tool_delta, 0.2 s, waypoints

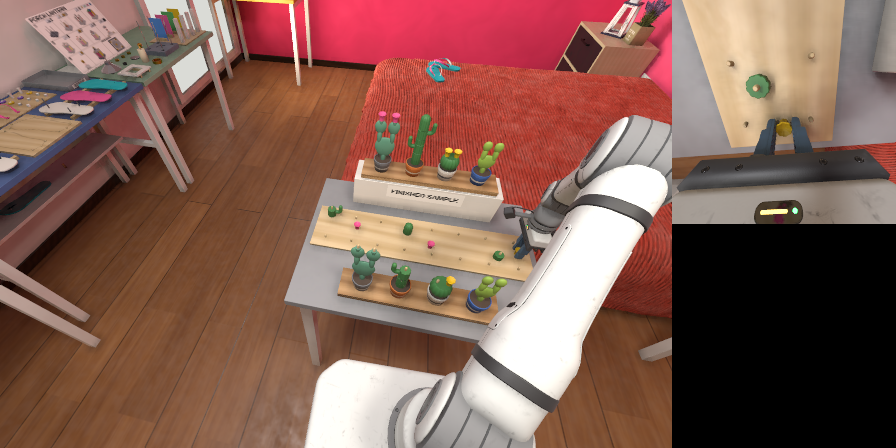R 544 728 499, 0 100 0, 21 0 98, 21. Base. Camera 752, 0 77 64, 100 0 0

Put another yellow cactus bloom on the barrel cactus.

R500500497500500500495 B500500500
